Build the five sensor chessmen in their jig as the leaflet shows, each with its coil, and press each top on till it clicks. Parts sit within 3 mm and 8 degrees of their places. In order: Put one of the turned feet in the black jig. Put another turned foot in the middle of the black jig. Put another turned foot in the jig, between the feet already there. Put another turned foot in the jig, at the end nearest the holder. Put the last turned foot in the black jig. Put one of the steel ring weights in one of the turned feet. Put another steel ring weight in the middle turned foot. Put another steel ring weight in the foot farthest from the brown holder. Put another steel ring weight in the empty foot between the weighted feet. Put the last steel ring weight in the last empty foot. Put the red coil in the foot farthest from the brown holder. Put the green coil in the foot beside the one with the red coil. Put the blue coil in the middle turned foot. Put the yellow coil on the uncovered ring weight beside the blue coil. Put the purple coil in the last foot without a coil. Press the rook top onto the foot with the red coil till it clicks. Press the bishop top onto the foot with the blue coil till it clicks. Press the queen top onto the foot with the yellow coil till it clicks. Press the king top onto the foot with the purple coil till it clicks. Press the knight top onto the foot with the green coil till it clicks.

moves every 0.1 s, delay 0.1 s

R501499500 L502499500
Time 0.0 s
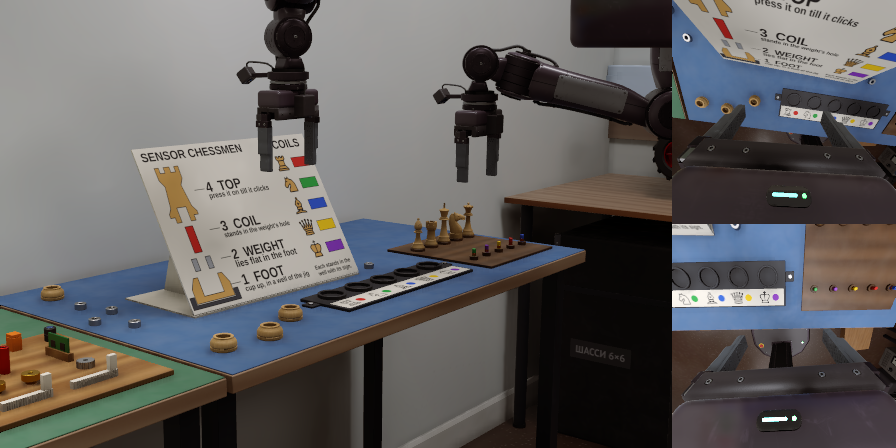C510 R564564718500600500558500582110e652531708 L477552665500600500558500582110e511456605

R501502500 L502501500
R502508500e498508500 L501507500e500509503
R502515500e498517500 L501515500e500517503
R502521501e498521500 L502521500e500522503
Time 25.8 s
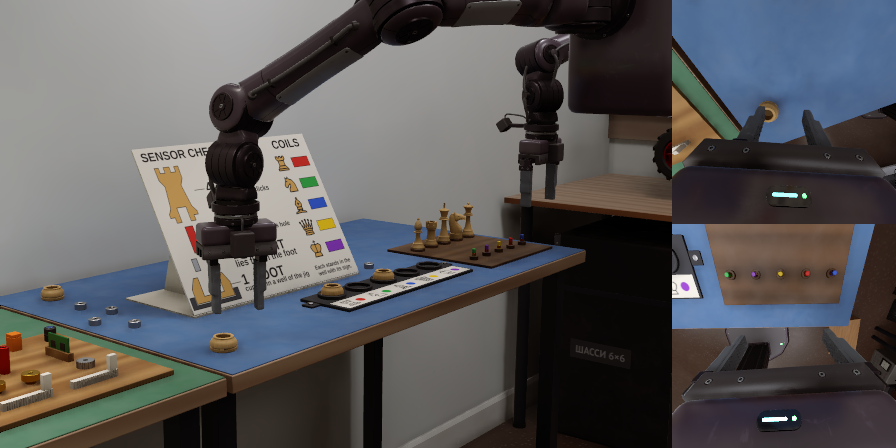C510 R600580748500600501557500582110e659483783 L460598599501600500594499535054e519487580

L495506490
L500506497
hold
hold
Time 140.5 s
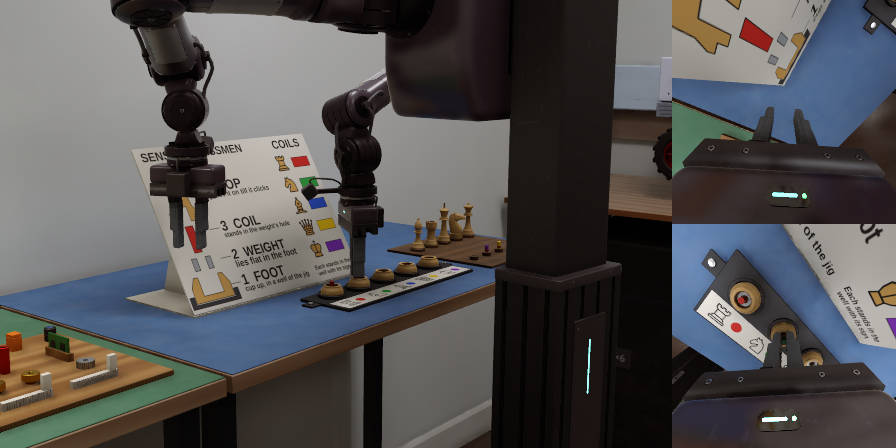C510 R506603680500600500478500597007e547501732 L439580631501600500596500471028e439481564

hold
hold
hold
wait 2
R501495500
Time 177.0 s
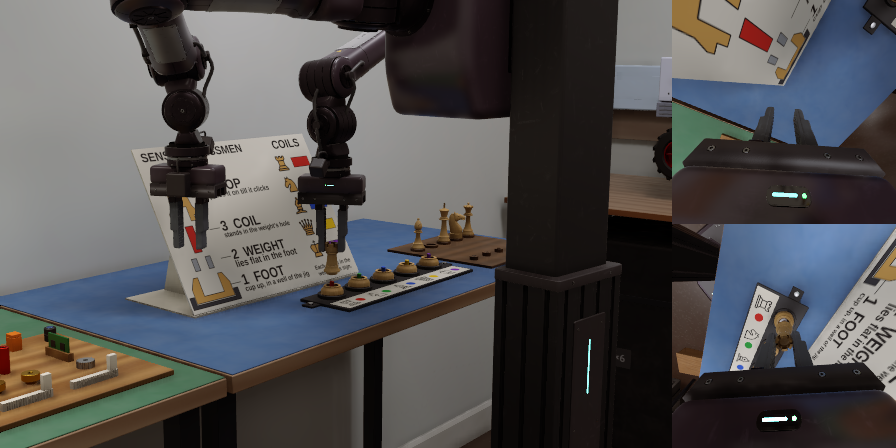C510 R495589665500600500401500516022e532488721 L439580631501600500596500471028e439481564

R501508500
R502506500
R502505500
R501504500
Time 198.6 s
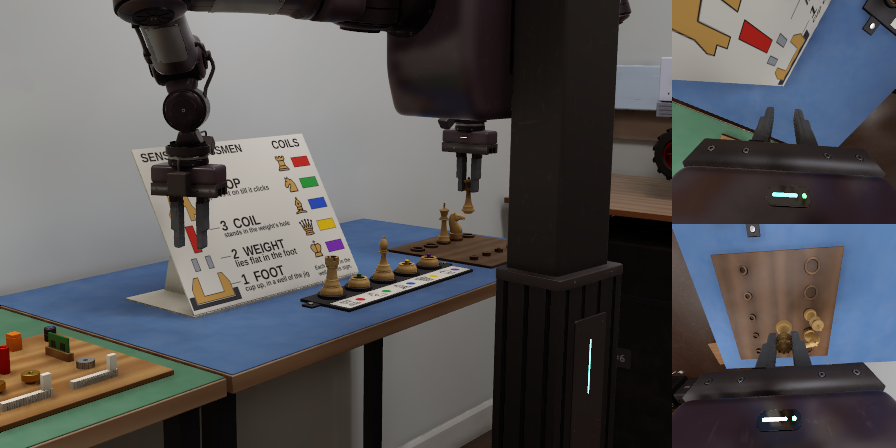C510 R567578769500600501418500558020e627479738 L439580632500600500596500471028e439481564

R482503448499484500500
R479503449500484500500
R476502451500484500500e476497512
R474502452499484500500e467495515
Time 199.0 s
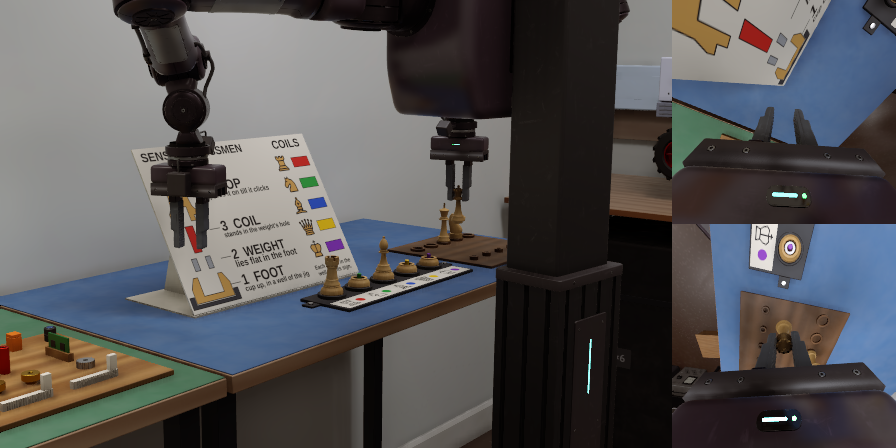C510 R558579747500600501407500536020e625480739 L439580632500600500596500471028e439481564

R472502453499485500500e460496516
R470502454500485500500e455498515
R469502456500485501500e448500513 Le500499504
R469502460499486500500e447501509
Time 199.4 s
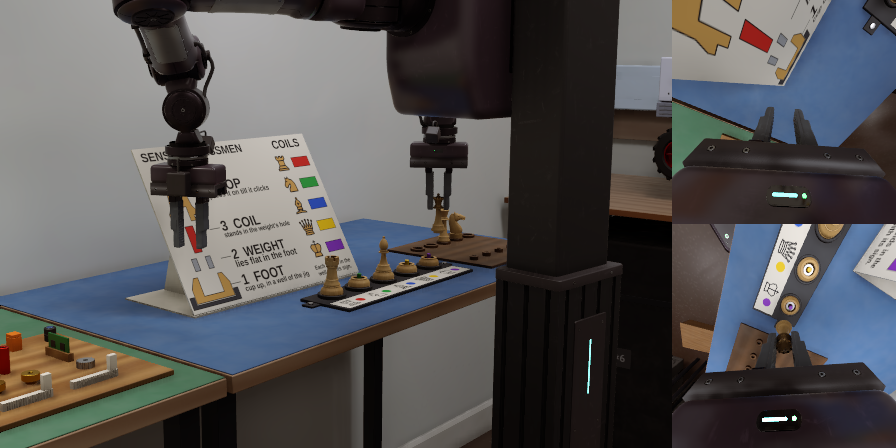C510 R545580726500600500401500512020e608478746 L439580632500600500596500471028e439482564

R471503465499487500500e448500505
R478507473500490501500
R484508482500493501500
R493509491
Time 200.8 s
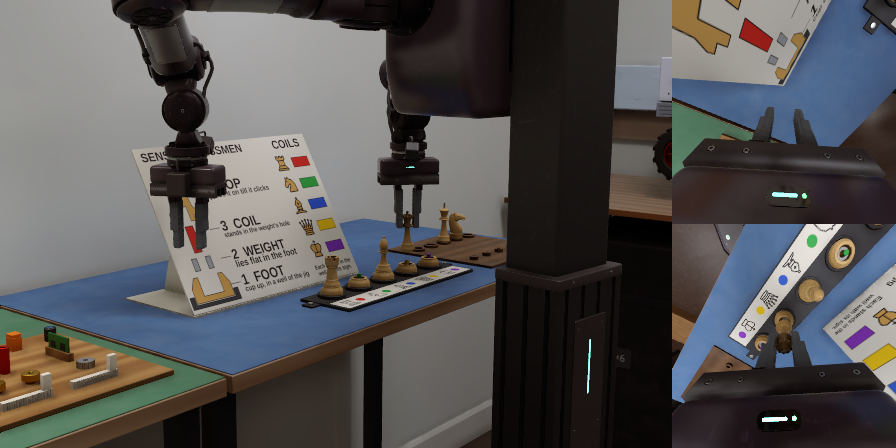C510 R530586708500600500400500490020e582481748 L439580631501600500596500471028e439481564

hold
hold
R501505499
R501511499
R501511500
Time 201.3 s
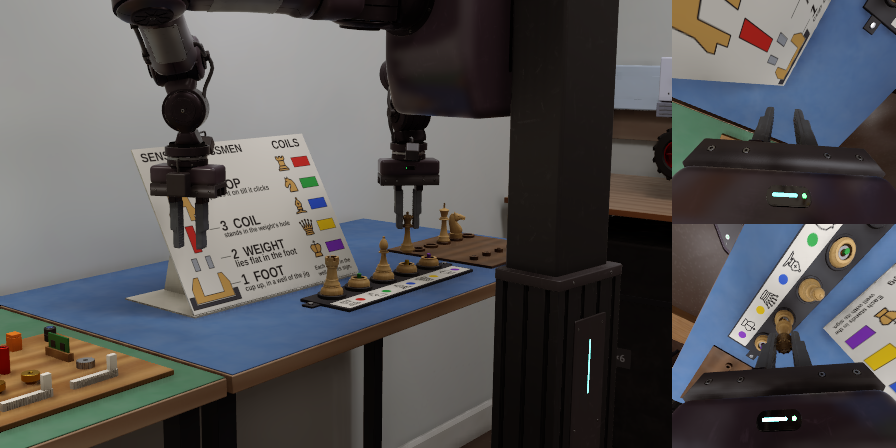C510 R530587708500600500400500490020e582482748 L439580631500600500596500471028e439481564

R501508500
R501506500
R501505499
R501504499
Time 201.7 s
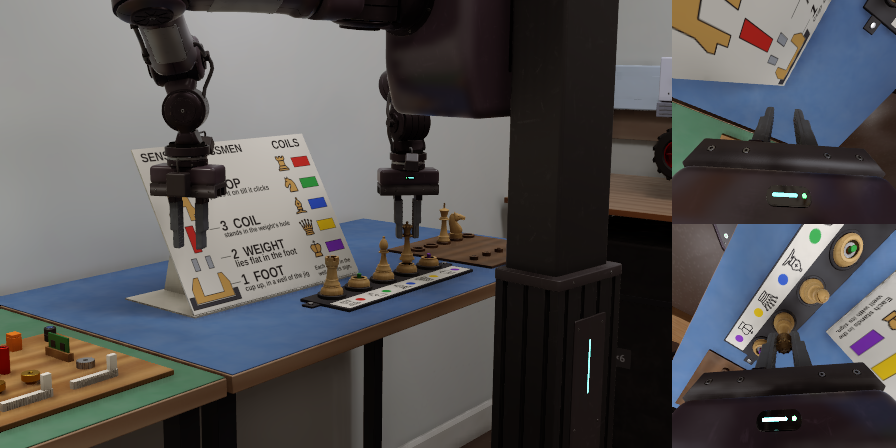C510 R530591708500600500400500490020e581484748 L439580631501600500596500471028e439481564

R501502500
hold
hold
R501502500
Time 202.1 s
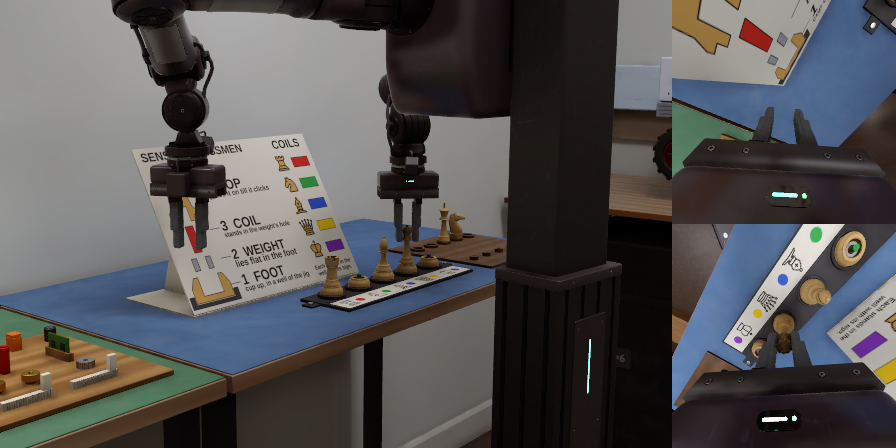C510 R530592708500600500400500490020e581485748 L439580631501600500596500471028e439481564

R501505500
R502505499
R502506499
R502507500
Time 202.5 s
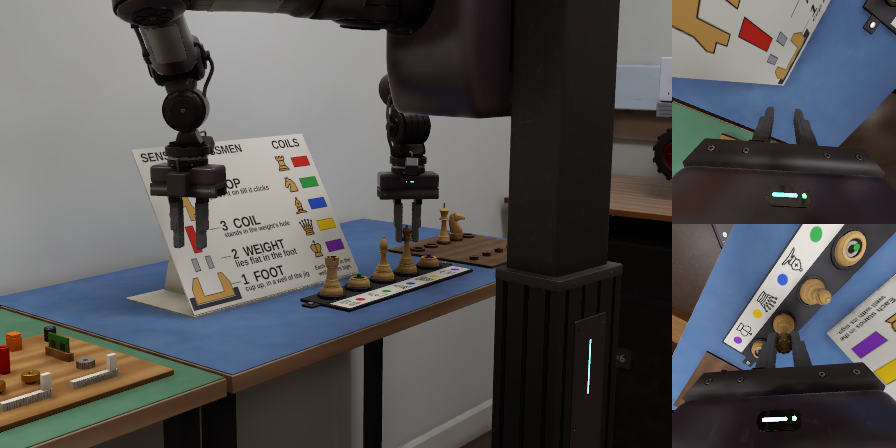C510 R530592708500600500400500490020e580485748 L439580631500600500596500471028e439481564

R502507500
hold
R502507500
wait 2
R502503500500500500513
R502500500
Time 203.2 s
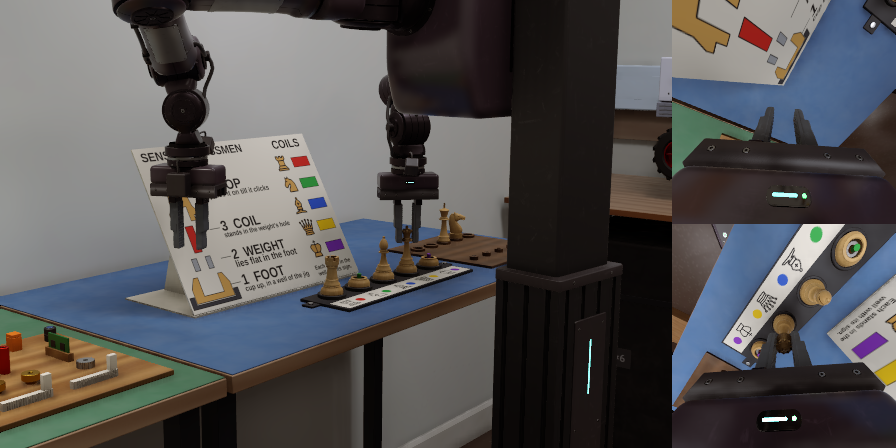C510 R530593708500600500400500490020e580485748 L439580631500600500596500471028e439481564

hold
R502500500
hold
hold
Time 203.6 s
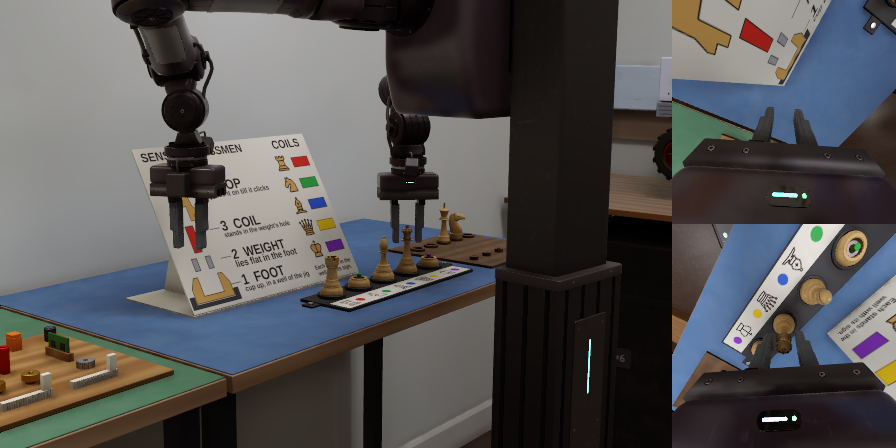C510 R530593708500600500400500490033e581485748 L439580631501600500596500471028e439481564

hold
hold
R501493500
R501485500e500488501
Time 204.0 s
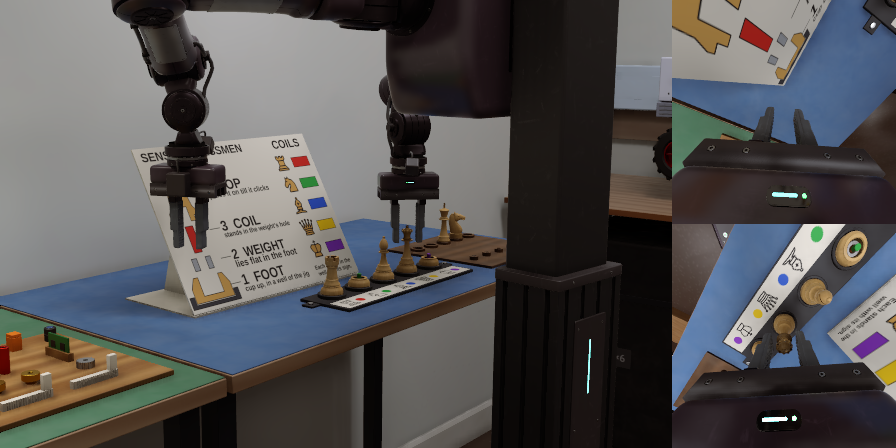C510 R531592708500600500400500490033e581485748 L439580631500600500596500471028e439481564

R501479499e501486500
R502476500500501500505
R503480507500504500500
R506486514500508500500
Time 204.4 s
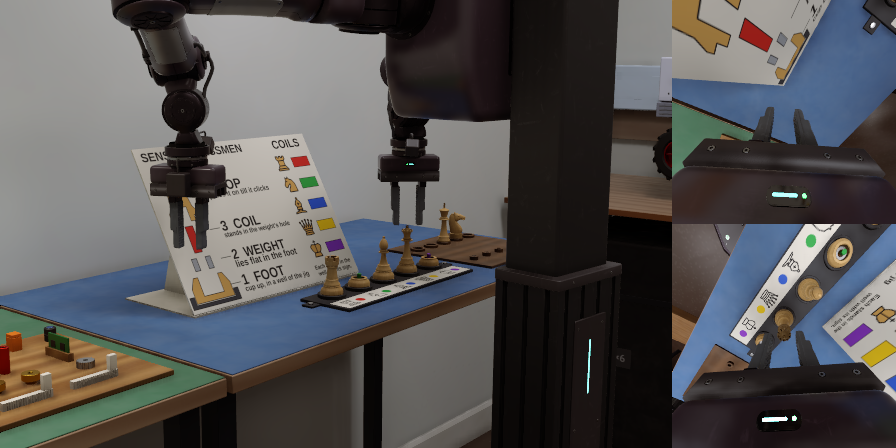C510 R531583709500600500400500491033e583480748 L439580631501600500596500471028e439482563

R509491522500513500500
R511494528500517500500
R512496531500519500500
R512497531500518500500
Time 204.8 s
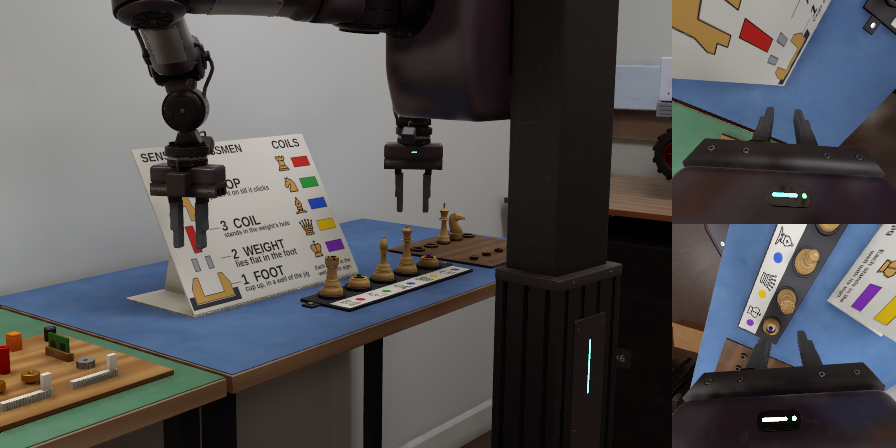C510 R534579720500600500401500513038e593478748 L439580631501600500596500471028e439482563

R512498530500518500500
R511499530500519500500e517498497
R511499531500519500500
R511499531501518500500
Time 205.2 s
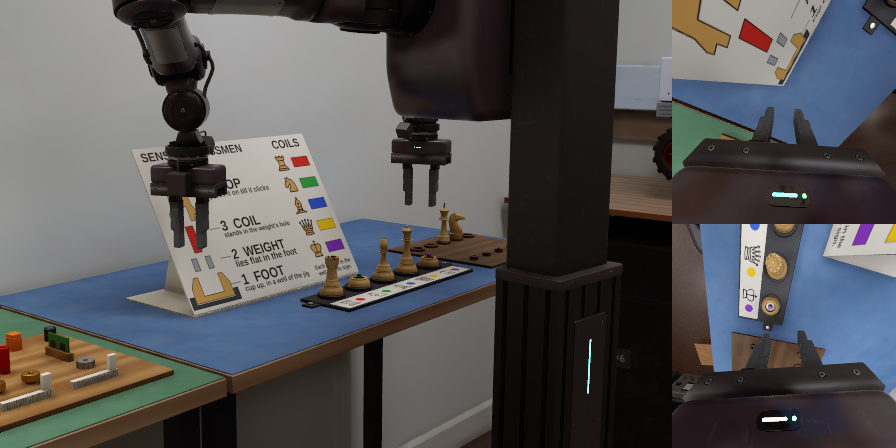C510 R539579733500600500409500541038e603478747 L439580631500600500596500471028e439482563

R512499530501518500500
R512499530500519500500
R511500530500519500500
R511500530500518500500
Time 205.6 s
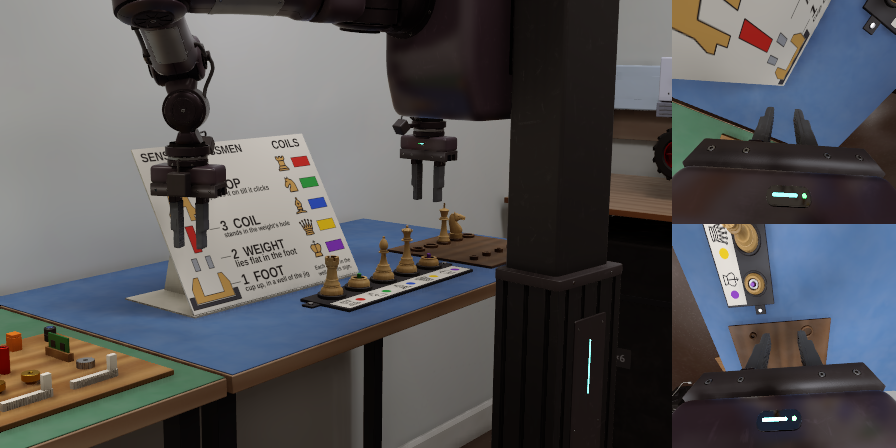C510 R544578747500600500425500566038e610478745 L439580631500600500596500471028e439482563

R511499530500518500500
R511499530500519500500
R511500530501519500500e499498500
R512500530501518500500
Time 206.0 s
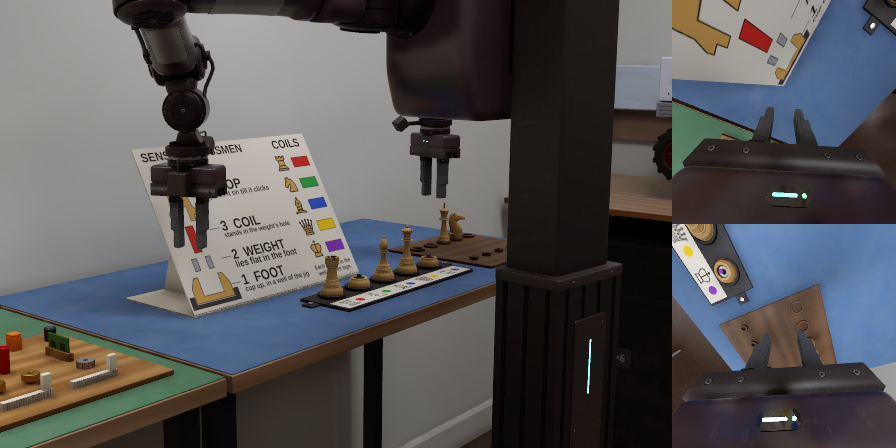C510 R548579761500600499447500585038e614479744 L439580632500600500596500471028e439482563

R511499530500518500500
R511500530500518500500
R510502528500517500500
R509502525501516500500
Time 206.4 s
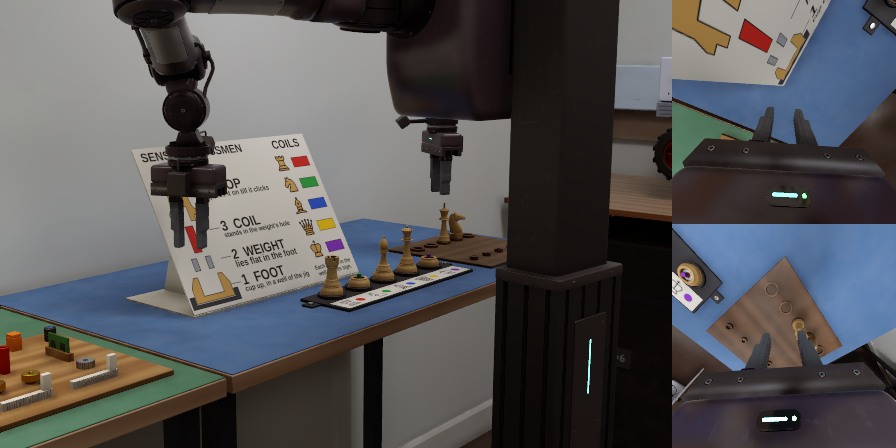C510 R553579775500600500473500596038e613479744 L439580632500600500596500471028e439482563

R507503520501513500500
R506505513500509500500
R503506506
R501506501
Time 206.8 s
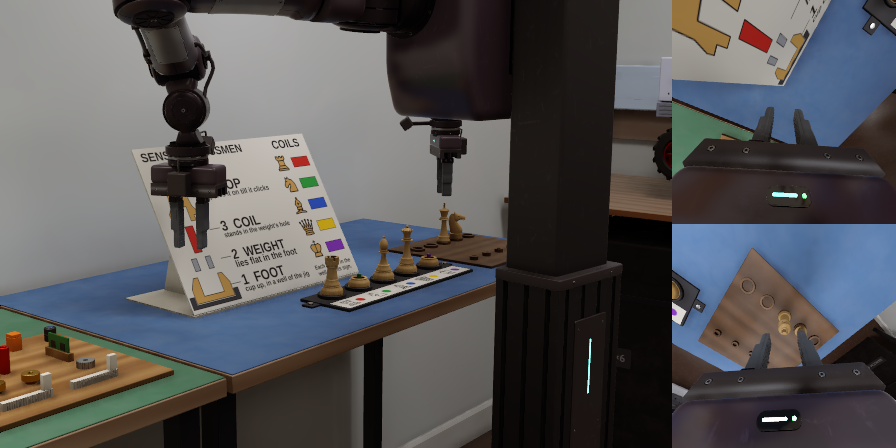C510 R556581783500600500490500599038e611480745 L439580632500600500596500471028e439482563

R501504499
hold
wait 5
R500498498
hold
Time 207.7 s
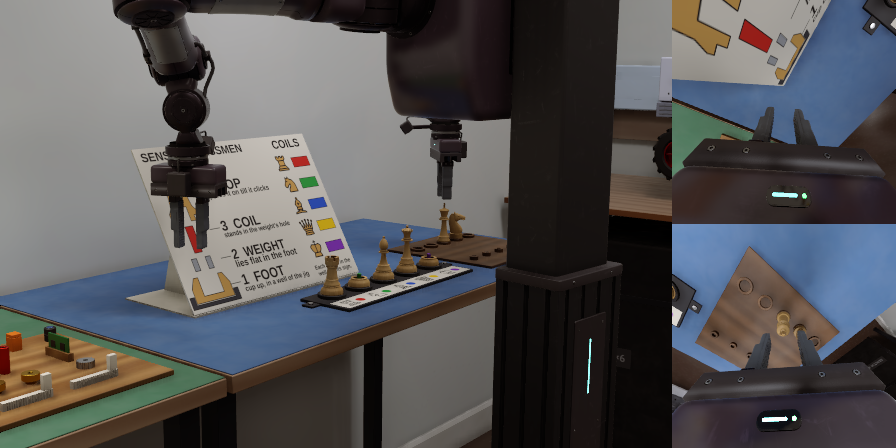C510 R556583783500600500489500599038e611481745 L439580632500600500596500471028e439482563

R500499499
hold
hold
R501507498
R501515498
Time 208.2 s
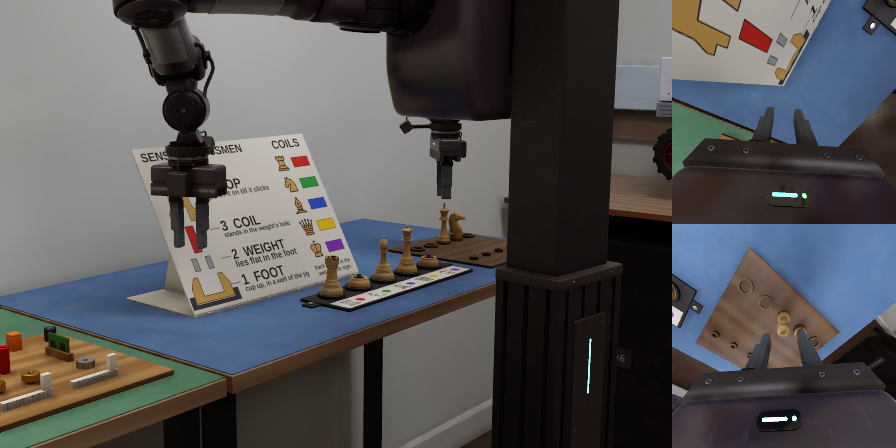C510 R555583783500600500490500599038e611481745 L439580632500600500596500471028e439482563

R501521499
R500523499
R501520499
R501514499501501500462e492504502
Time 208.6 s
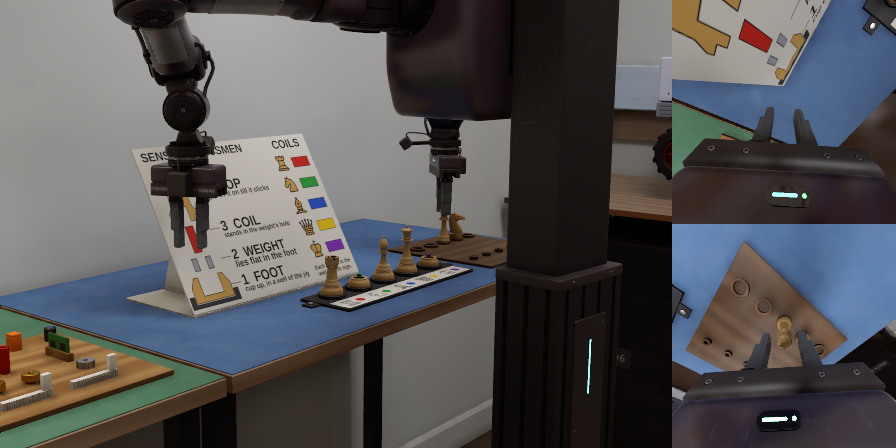C510 R555593783500600499489501599038e608484746 L439580632500600500596500471028e439482563

R500507499e493501502
R501502499500500500500
hold
hold
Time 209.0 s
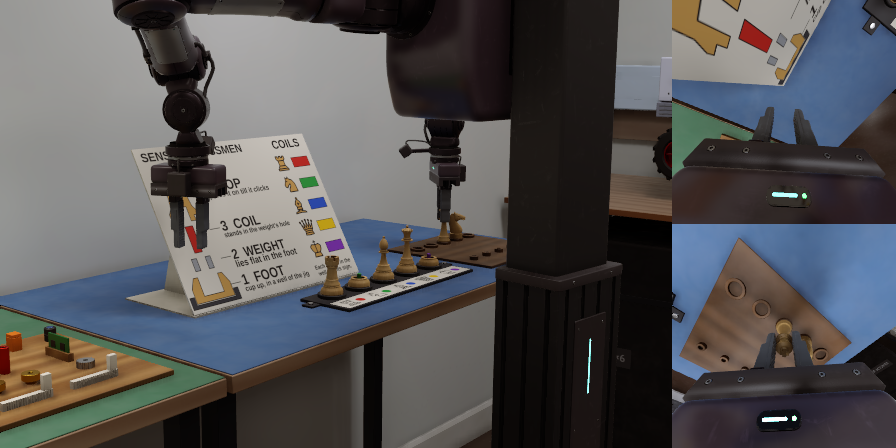C510 R555596783500600500490500600022e606485746 L439580632500600500596500471028e439482563

hold
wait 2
R501493499
R500488498500499500500
R499485492500496500500
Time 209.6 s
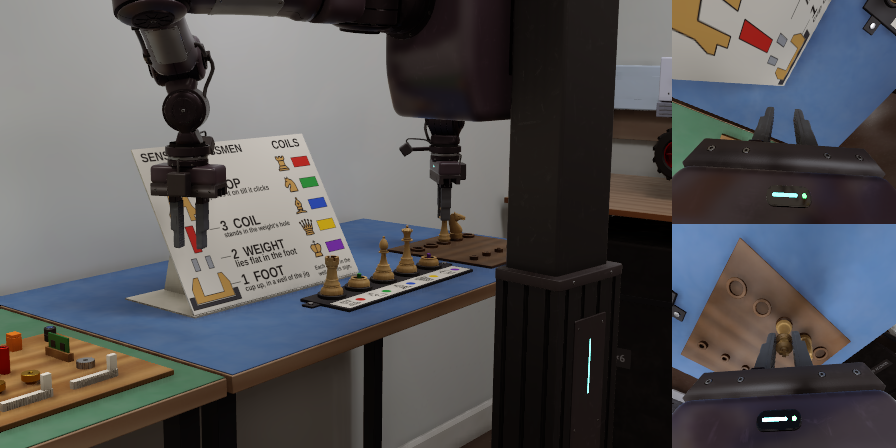C510 R556594783500600500490500599022e607485746 L439580632500600500596500471028e439482563

R497485484500493500500
R495487475500488500500
R494489468500485500500
R492491466500483500500
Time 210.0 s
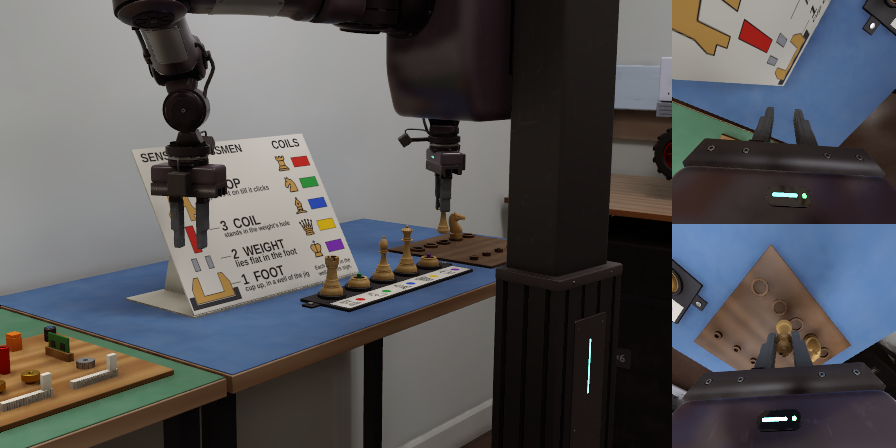C510 R554588775500600500476500597022e611483745 L439580632500600500596500471028e439482563

R493493465500483500500
R493494464500483500500
R493494464500482500500e499495500
R493495464499482500500
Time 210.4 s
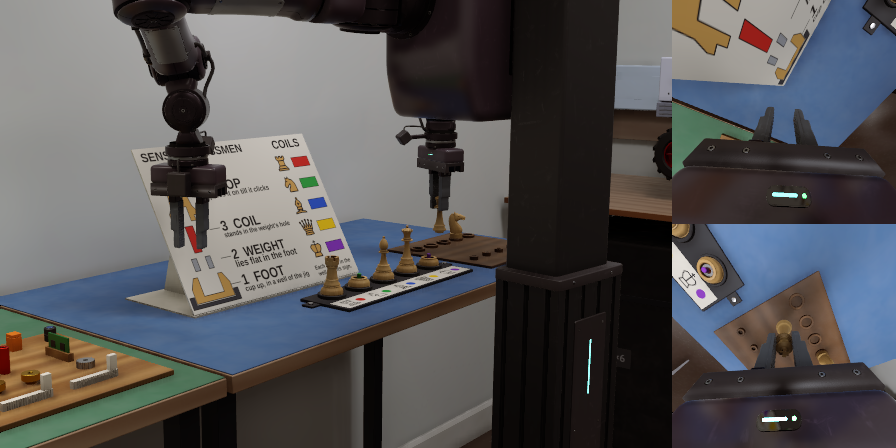C510 R550585759500600501451499587022e614482744 L439580632500600500596500471028e439482563

R492495464499483500500
R493496465500483500500
R493496465500483500500
R493496465500483500500
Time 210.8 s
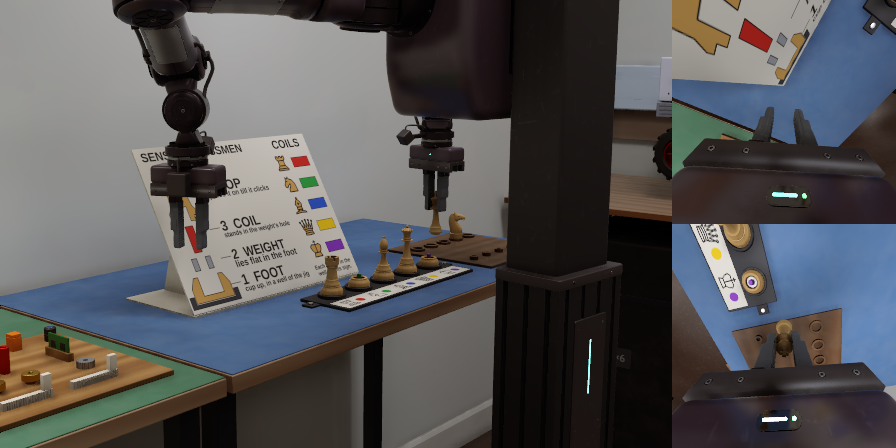C510 R547583744500600500429500571022e613480744 L439580631500600500596500471028e439482564

R493496465500483500500
R494497467499484500500e485497504
R495499471499485500500e484497504
R496502477500489500500e484499504
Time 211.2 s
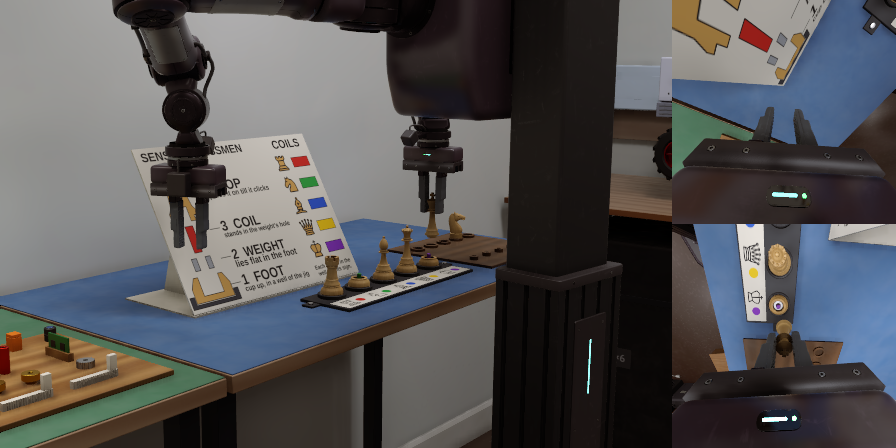C510 R544582729500600500413500550022e608480746 L439580631500600500596500471028e439482564

R497504483500492500500
R499505491
R501506497
R501504500500500501500
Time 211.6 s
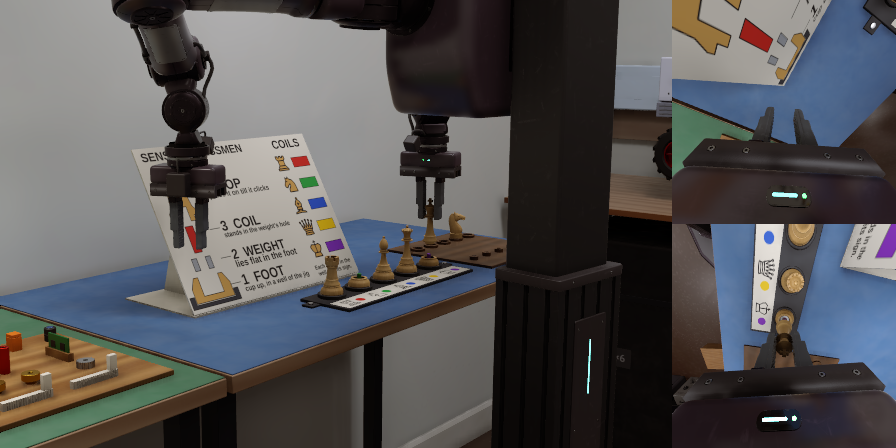C510 R542584723500600500409500541022e603480747 L439580631500600500596500471028e439481564

hold
hold
hold
hold
R500505500
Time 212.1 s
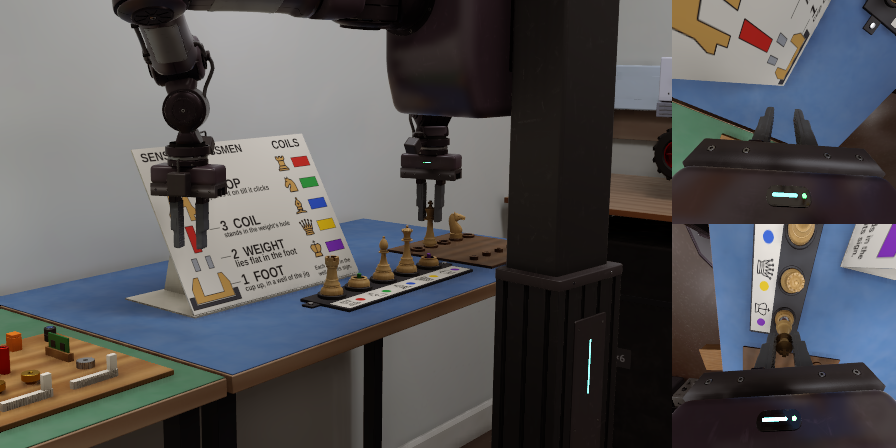C510 R542585723500600500409500541022e603481747 L439580631500600500596500471028e439481564

R500510499
R501511499
R501508500
R501506499
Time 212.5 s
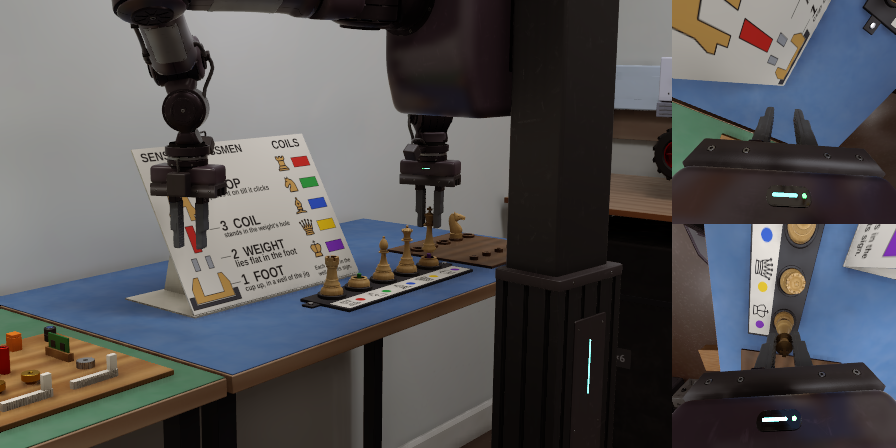C510 R542589723500600500409500541022e602482747 L439580631500600500596500471028e439481564

R501505499
R501504500
R501503500
hold
